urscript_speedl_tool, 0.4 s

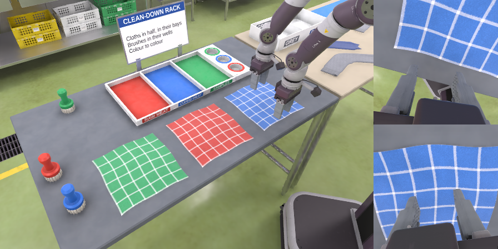R 308 693 961, 0 100 0, 74 0 67, 50. L 366 695 785, 0 100 -1, 74 0 67, 50. Base. Camera 758, 0 70 72, 100 -1 0

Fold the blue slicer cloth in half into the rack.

speedl(in_tool([0.090, 0.000, 0.039, 0.00, -0.02, 0.26]), a=5) # right
rq_move(118) # right
speedl(in_tool([0.049, 0.087, 0.041, 0.00, 0.00, 0.27]), a=5) # left
rq_move(118) # left
set_base([0.000, 0.000, 0.000])
